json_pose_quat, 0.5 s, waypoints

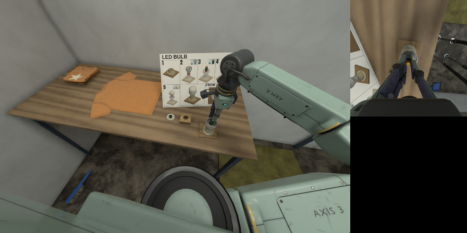R 596 -80 127, 0 0 -100, -99 -13 0, 10. Base. Camera 229 18 542, 61 14 -78, 23 -97 0
{"arm": {"position": [0.596, -0.080, 0.127], "rotation": [0.002, -0.751, 0.660, -0.001], "gripper": 0.010}, "base": [0.000, 0.000, 0.000]}

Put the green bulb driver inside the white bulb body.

{"arm": {"position": [0.596, -0.082, 0.098], "rotation": [0.000, -0.750, 0.662, 0.000], "gripper": 0.007}}
